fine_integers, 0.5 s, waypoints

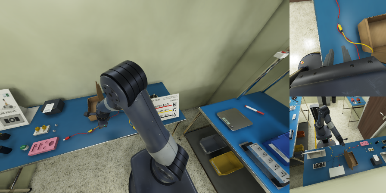R 407 334 104, 10 39 -91, 98 12 16, 27. Base. Camera 16 130 737, 65 -20 -73, -30 -95 0
40671,33379,10359,-18900,-22069,-5513,2735,0,0,0

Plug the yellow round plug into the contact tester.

43671,42224,6183,-18263,-21919,-3379,3083,-13,5,4
